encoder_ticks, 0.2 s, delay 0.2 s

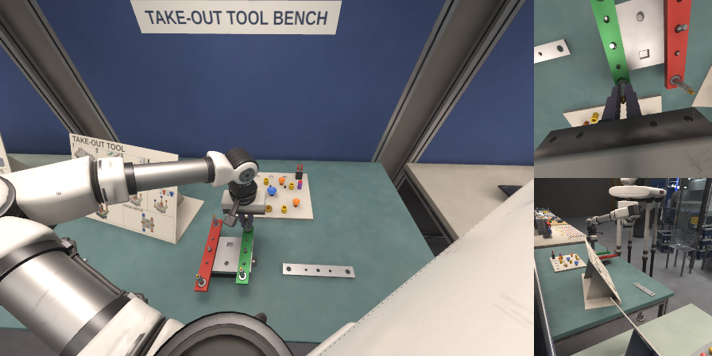R joints -40 110 95 132 78 74 -58, 564 -152 113, 0 0 -100, 52 86 0, 11. Torso joints 683. Base. Camera 241 -40 628, 62 -35 -70, -49 -87 0
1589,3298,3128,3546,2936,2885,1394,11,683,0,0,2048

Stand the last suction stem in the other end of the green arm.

1595,3289,3150,3549,2958,2874,1385,0,683,0,0,2048
